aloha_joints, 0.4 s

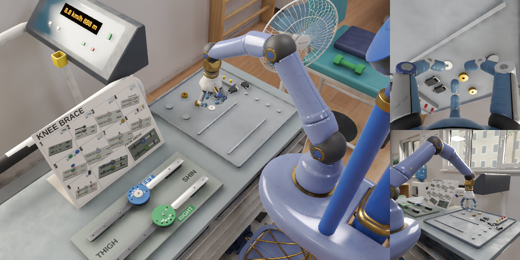R joints 9 40 1 85 -1 55 -37, 586 -69 64, 0 1 -100, 87 50 1, 40, tips 0 -28 132, 24 14 133, -25 14 133. Torso joints 538. Base. Camera -133 888 1138, 44 -53 -72, -76 -65 1
[0.151, 0.701, 0.024, 1.485, -0.009, 0.954, -0.648, 0.28, 0.000, -0.028, 0.132, 0.024, 0.014, 0.133, -0.025, 0.014, 0.133, 0.538, 0.000, 0.000, 0.000]

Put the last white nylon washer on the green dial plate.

[0.188, 0.754, 0.021, 1.448, -0.011, 0.934, -0.685, 0.28, 0.000, -0.027, 0.132, 0.025, 0.014, 0.133, -0.025, 0.014, 0.132, 0.538, 0.000, 0.000, 0.000]
